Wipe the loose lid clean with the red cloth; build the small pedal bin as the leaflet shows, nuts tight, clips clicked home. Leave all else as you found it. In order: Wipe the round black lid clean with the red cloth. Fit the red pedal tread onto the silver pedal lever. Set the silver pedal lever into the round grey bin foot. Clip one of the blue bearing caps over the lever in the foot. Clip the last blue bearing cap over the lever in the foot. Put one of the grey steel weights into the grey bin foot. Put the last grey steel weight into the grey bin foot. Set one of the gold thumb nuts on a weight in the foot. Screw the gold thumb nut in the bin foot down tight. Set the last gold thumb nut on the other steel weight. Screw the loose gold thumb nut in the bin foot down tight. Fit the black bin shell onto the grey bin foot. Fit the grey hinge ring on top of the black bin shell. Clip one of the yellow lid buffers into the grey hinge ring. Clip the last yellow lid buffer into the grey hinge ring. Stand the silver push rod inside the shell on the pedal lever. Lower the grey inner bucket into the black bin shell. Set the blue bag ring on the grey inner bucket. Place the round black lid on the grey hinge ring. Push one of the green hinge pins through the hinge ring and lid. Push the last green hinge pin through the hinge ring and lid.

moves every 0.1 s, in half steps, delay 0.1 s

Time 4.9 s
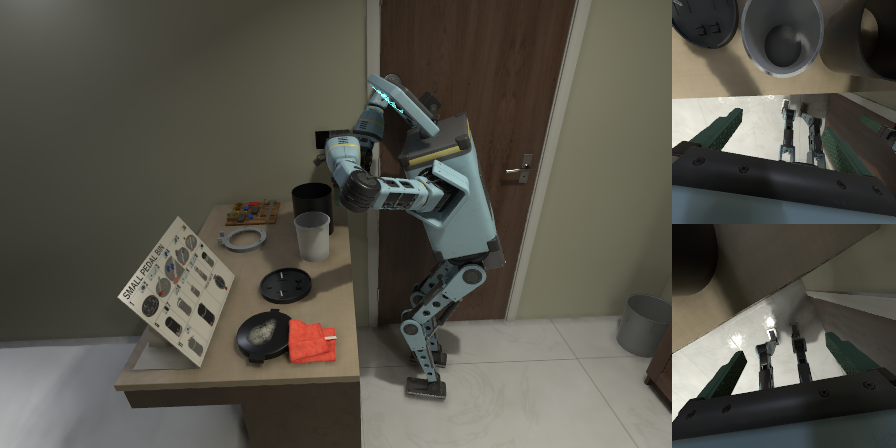C530 R522701648499600500526500597110e554585681 L501661576499600500525500597110e512620501

hold
B500501500
B500505500
B499510500
B499515500
B498519500
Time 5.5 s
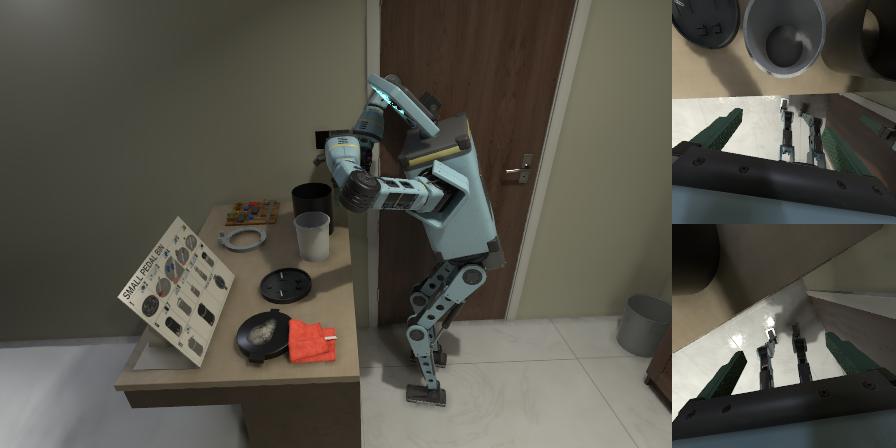C530 R522701646499600500526500597110e553585679 L501661574499600500525500597110e512620499

B498523501
B498526501
B498530500
B497533500
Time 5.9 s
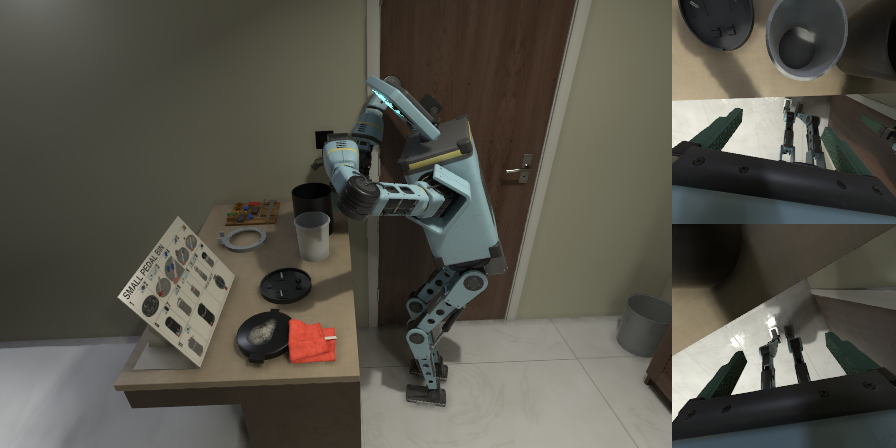C530 R520701636499600500526500597110e552585670 L499661564499600500525500597110e510620489

B497535501
B497536501
B497536500
B497536500
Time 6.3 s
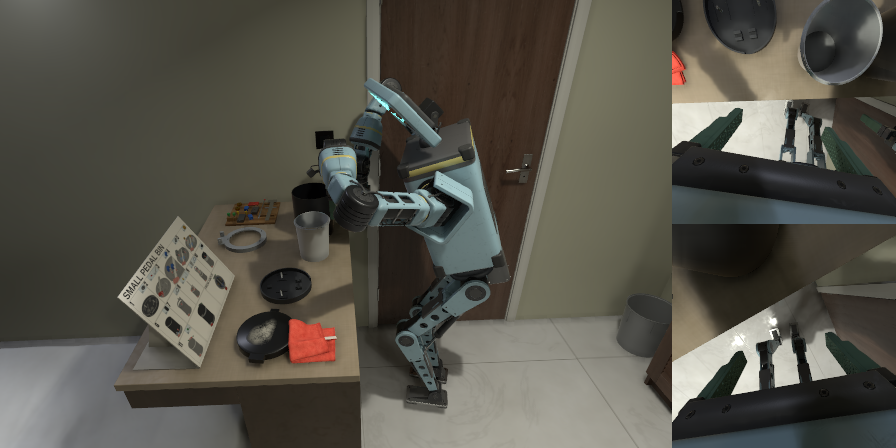C530 R517701621499600500526500597110e549585655 L496661549499600500525500597110e508620474

B497536501
B497536501
B498534501
B498532500
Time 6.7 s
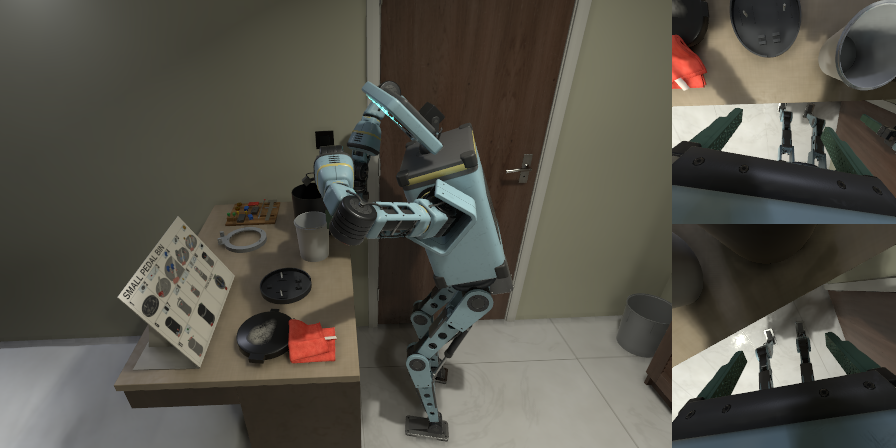C530 R514701605499600500525500597110e546585639 L494661533499600500525500597110e505620459

B498529500
B498525500
B498521501
B498517500
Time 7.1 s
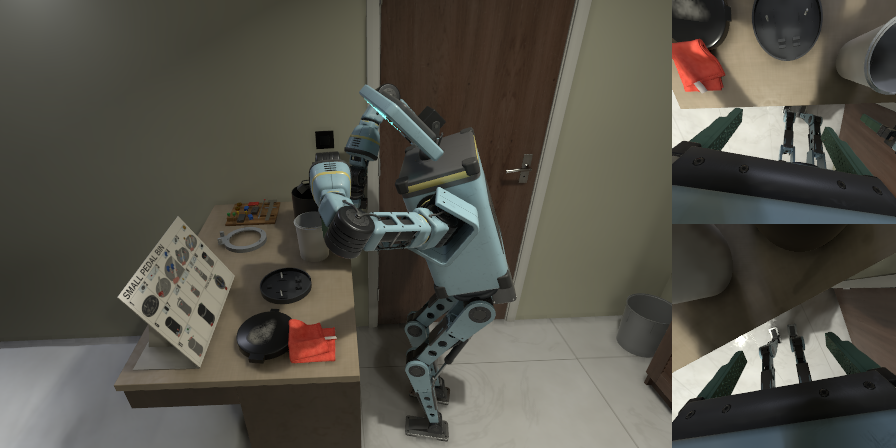C530 R512701592499600501525500597110e543585626 L491661520499600500525500597110e503620446

B499513500
B500508500
hold
hold
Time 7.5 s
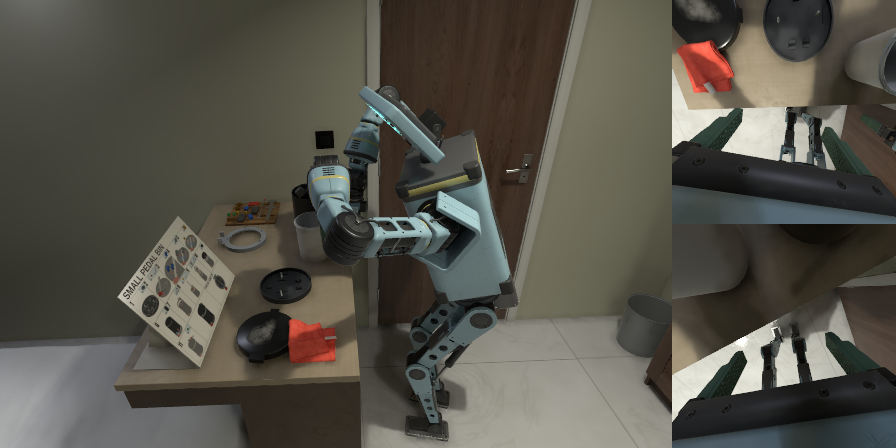C530 R511701586499600501525500597110e542585620 L490661514499600501525500597110e502620440

hold
hold
hold
hold
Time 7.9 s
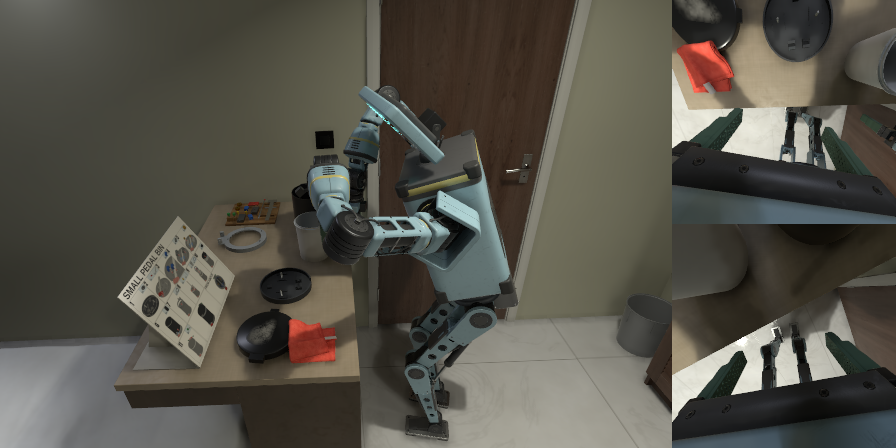C530 R511701587499600500525500597110e542585620 L490661515499600500525500597110e502620440

hold
hold
L490516467500496500460
L477534430500494500460
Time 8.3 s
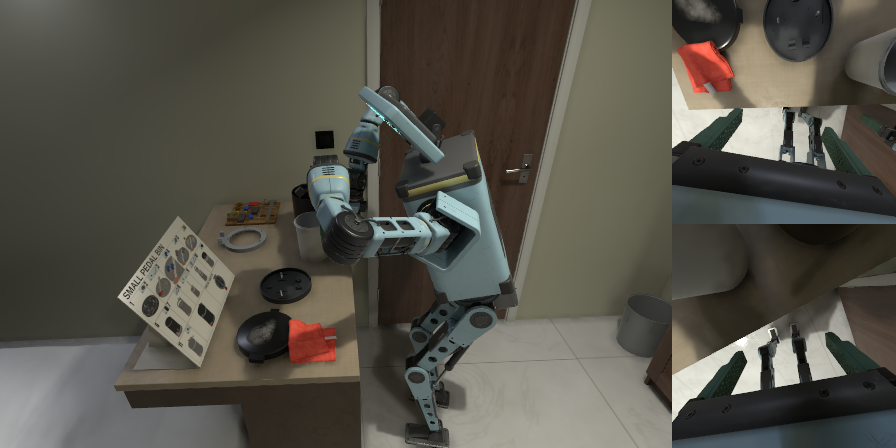C530 R511701587499600500525500597110e542585620 L490661514499600500524500597110e502620440

L470544400500490500460
L466546385500488500467
L465550379498486499500
L467554380498484499500
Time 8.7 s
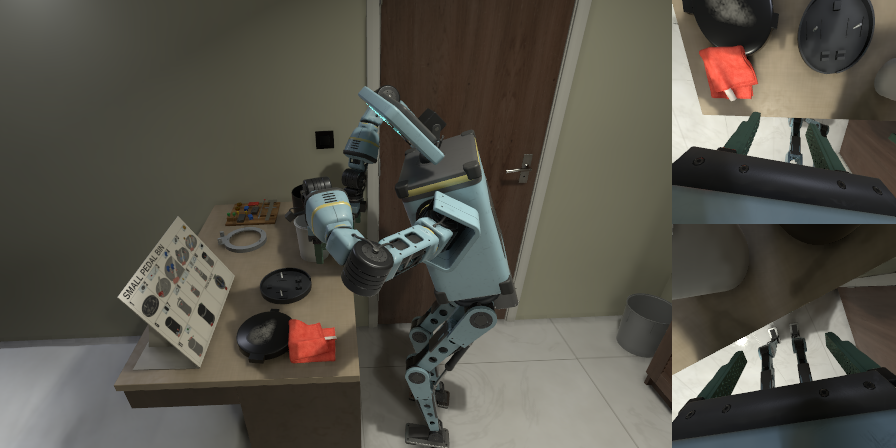C530 R511701587499600500525500597110e542585620 L482672489500600500515500599060e516634422

L466562385500484500500
L468572389499486502500
L470584400497486500500
L474592418498488499500
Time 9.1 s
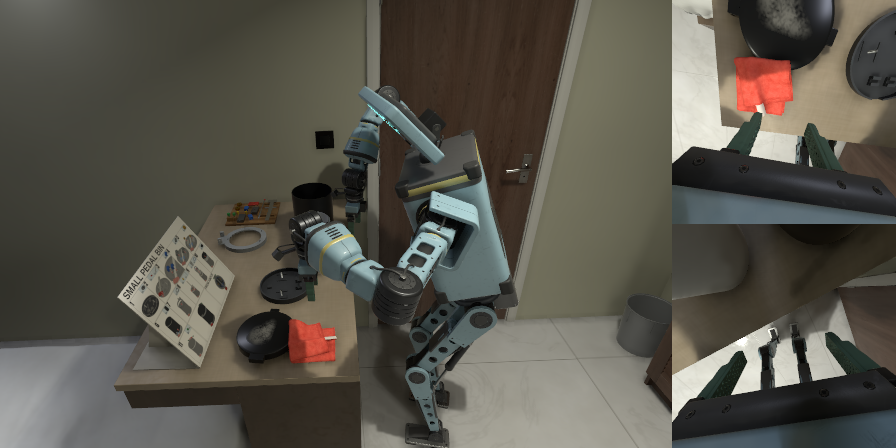C530 R511701587499600500525500597110e542585620 L476685468500600500505500600060e527642413

L484588451497492500500
L493572480499496502500
L497540498
L499512502
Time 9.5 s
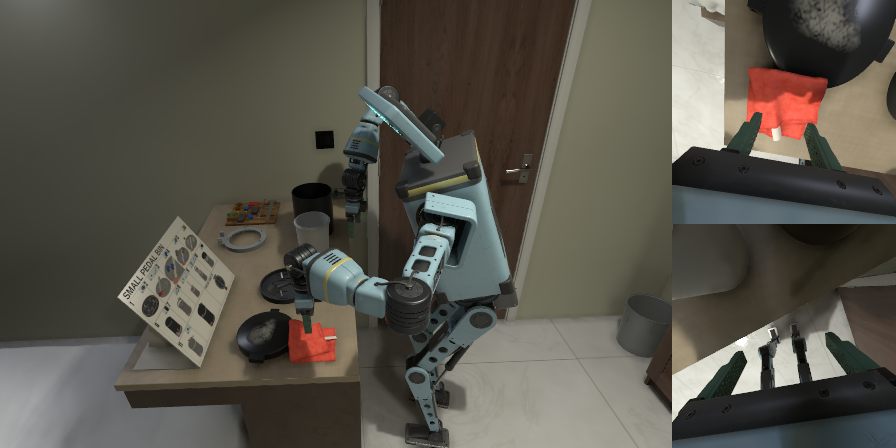C530 R511701587499600500525500597110e542585620 L473703458500600500500500600060e533646411

hold
hold
hold
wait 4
L500530503
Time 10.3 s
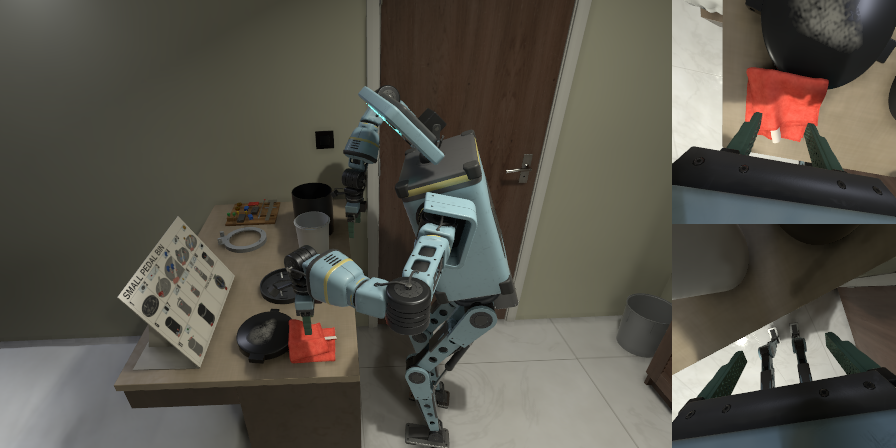C530 R511701587499600500525500597110e542585620 L473703459500600500500500600060e533646411

L499558504
L500564503500500503500
L499556502
L500544500
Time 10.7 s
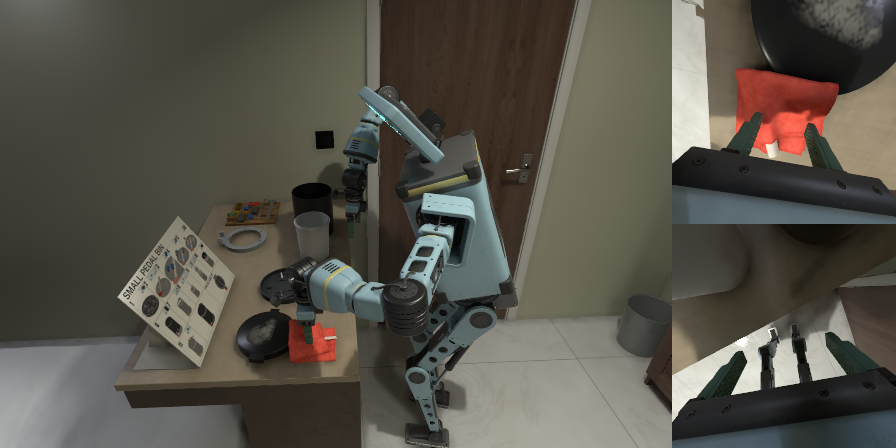C530 R511701587499600500525500597110e542585620 L473714459499600500500500600060e532647411

L500530500
L501516498
hold
hold
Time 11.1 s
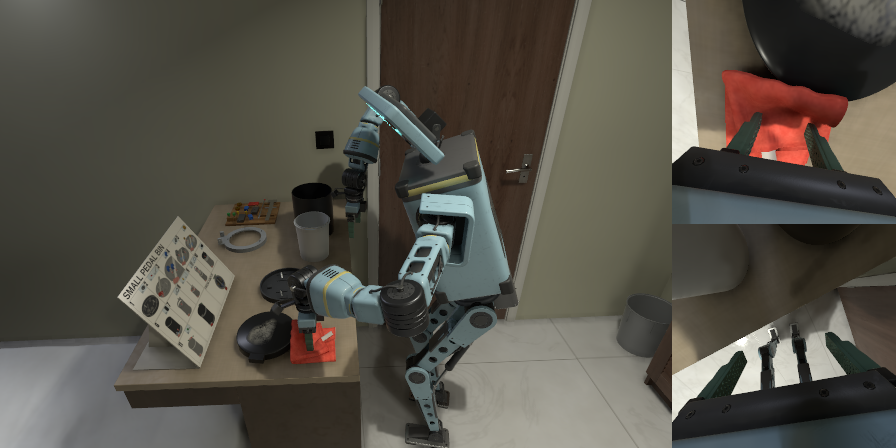C530 R511701587499600500525500597110e542585620 L473719460499600501500499600060e531648411

hold
L501504498500500500496
hold
L501502498500500500496
hold
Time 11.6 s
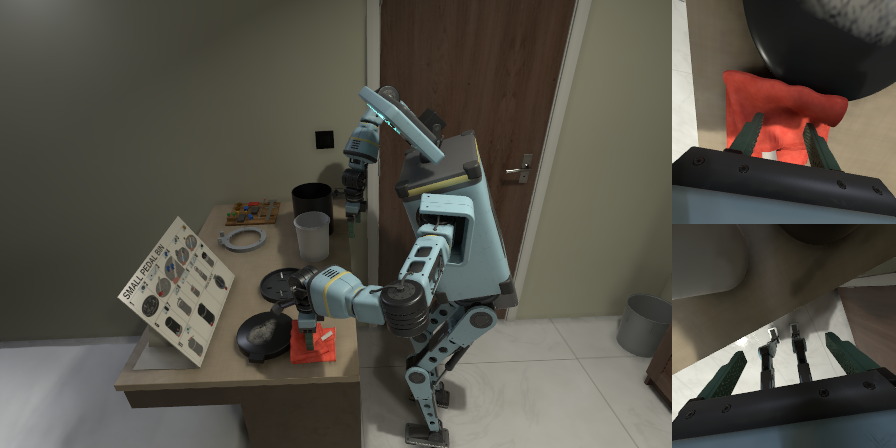C530 R511701587499600500525500597110e542585620 L473719460498600501500499600052e531648411

L500502500498500499496
hold
L500502500500500500496
hold
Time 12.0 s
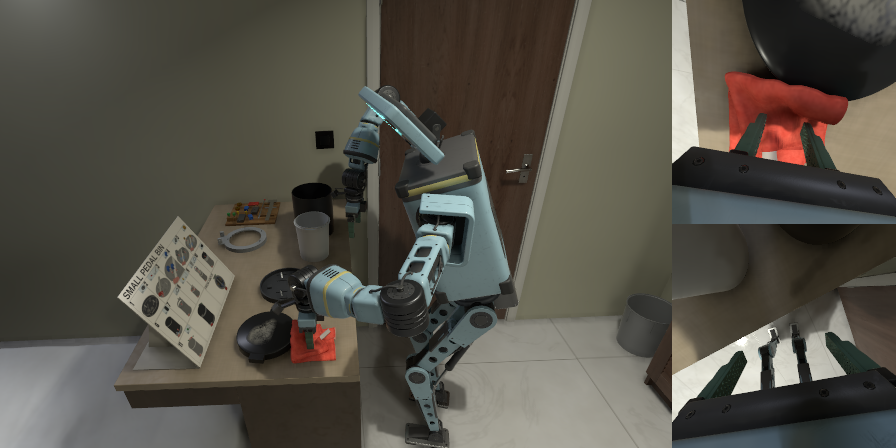C530 R511701587499600500525500597110e542585620 L473719460499600500500500600045e531648411

L501504498500500500496
hold
L501502498500498500496
hold
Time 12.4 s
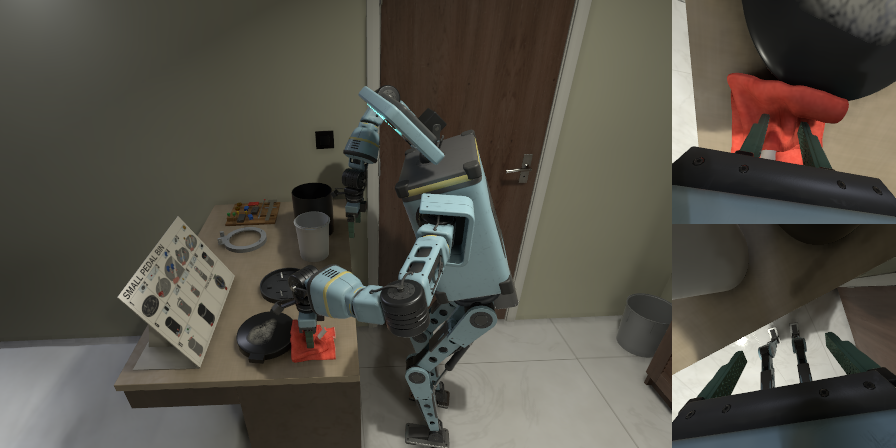C530 R511701587499600500525500597110e542585620 L473719460498600501500499600037e531648411

L501502498500500497496
hold
L500504500500500500496
hold
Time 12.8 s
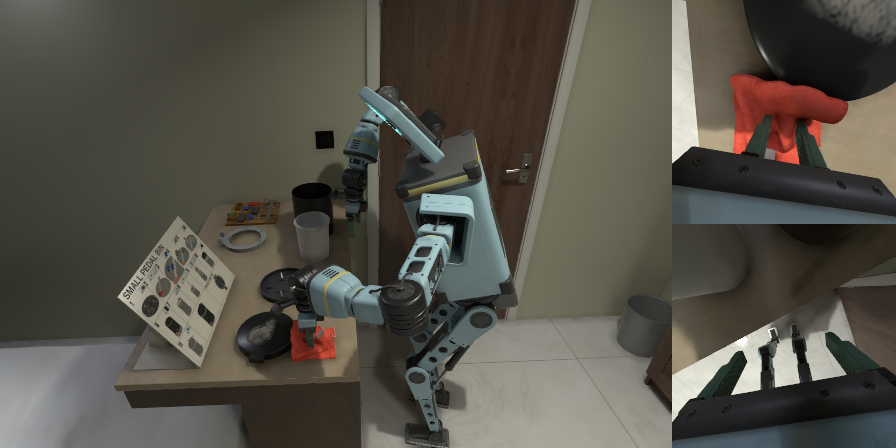C530 R511701587499600500525500597110e542585620 L473719460499600501500499600030e531648411

L501502498500500500496
hold
L501504498500500500496
hold
